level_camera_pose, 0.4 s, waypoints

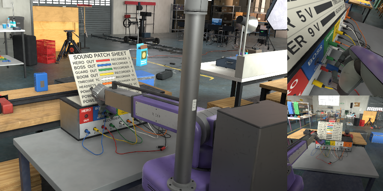R -197 622 1660, -35 90 26, 78 13 62, 0, tips 18 35 104, 19 59 104, 7 32 70, -8 29 64, -17 31 56. Base. Camera 751, 1 28 96, 100 -4 0
R451655665465590526578513562000t500500500i500500500m500500500r500500500l500500500 B500500500

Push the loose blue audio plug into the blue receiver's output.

R450656666t500507495i502490494r500500499l500501501
